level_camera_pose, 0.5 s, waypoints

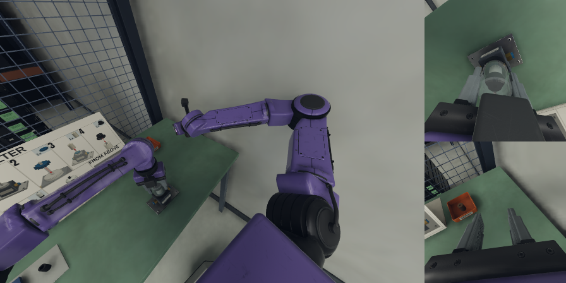R -147 408 523, -45 59 68, 83 0 55, 44. L -215 519 278, 0 100 0, -96 0 -30, 48. Base. Camera 611, 0 69 72, 100 0 0
R463602381455559568583500555044 L446630320500600500404500470048 B500500500

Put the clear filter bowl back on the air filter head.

L447630319500600500444500583037
